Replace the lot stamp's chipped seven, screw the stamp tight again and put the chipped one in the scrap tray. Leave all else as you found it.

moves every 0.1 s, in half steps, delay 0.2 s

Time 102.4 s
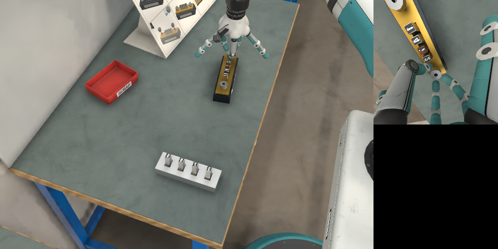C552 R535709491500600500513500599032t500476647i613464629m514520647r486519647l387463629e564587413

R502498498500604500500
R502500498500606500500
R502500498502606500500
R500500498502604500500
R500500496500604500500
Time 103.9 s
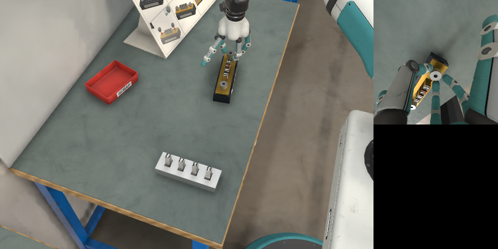C552 R535710491500600500581499441030t500478647i613464629m514519647r487519647l387463629e564588413

Rt500504500r501498500
Rt500504500m498498500r501498500
Rt500504500m499498500r502498500
R502498496t500504499m499498500
Rt500504499m499498500
Rt500504499r502498500
Rm499498500
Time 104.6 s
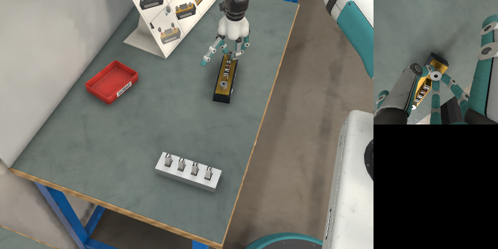C552 R535710491500600500581500441023t500481649i613464629m511516648r489516648l387463629e564588413

Rr501498500
R502500496500494500500
R502500498500456500500
R502500498500416500500t500505499
R502498498500398500500
R502498498500394500500
R502500498500394500500
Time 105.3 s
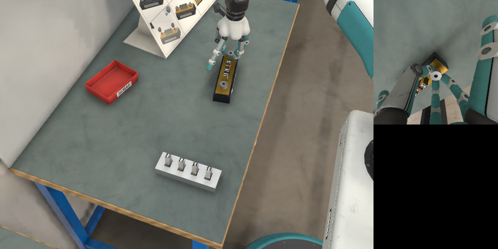C552 R535710491500600500595500470022t500481649i613464629m511516648r488516648l387463629e564588413

R502498498500394500500
R502498498500394500500
R502498498500396500500
R502498498500396500500
R502500498500396500500
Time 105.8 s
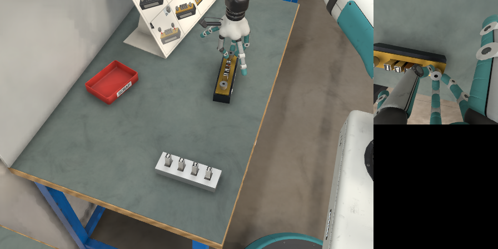C552 R535710491500600500576500565023t500482650i613464629m511516649r488516649l387463629e564588413

R500500498500396500500
R500498498500396500500
R500498498500396500500
R500498498500396500500
R500498498500394500500
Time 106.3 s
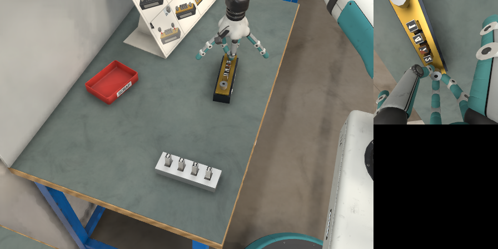C552 R535710491500600500487500599023t500482650i613464629m511516649r488516649l387463629e564588413

R500498498500394500500
R500498498500396500500
R500498498500396500500
R500498496500396502500
R500498496500396502500
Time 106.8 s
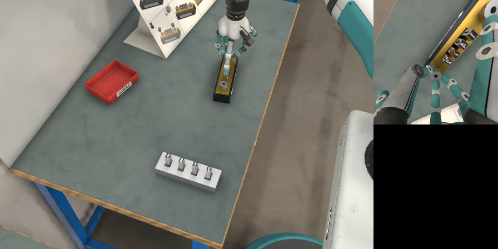C552 R535710491500600500410500543023t500482650i613464629m511516649r488516649l387463629e564588413

R500498498500396500500
R500498498500396500500
R502498496500396500500
R502498496500396500500
R502498496500394500500
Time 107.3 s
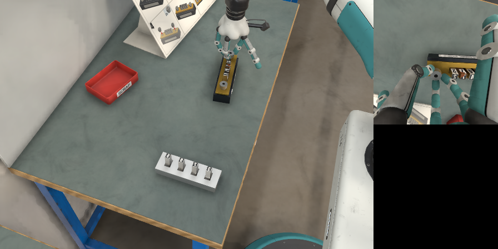C552 R535710491500600500415500447023t500482650i613464629m511516649r488516649l387463629e564588413

R502498496500402500500
R500496496500440502500
R500492496500480502500
hold
hold
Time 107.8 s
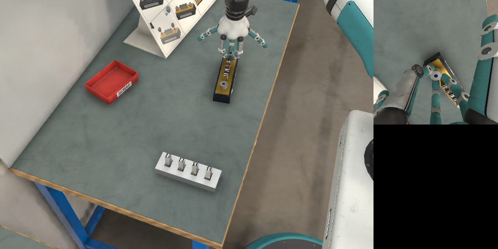C552 R535710491500600500485500401023t500482650i613464629m512516649r488516649l387463629e564588413

hold
R502496496
R502494496
hold
R502494498
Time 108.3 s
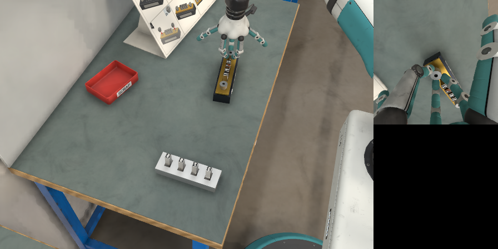C552 R535709491500600500486500401023t500482650i613464629m512516649r488516649l387463629e564587413

R502494498
hold
hold
hold
R502492498
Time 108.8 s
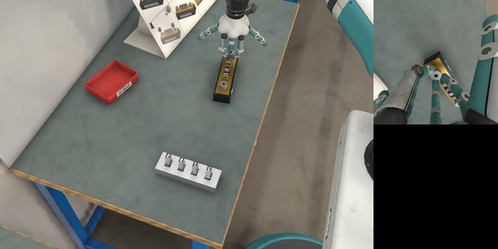C552 R535708491500600500486500401023t500482650i613464629m512516649r488516649l387463629e564587413

R502488498
R502486498
R502484496
R502482496t500504499
R502480498
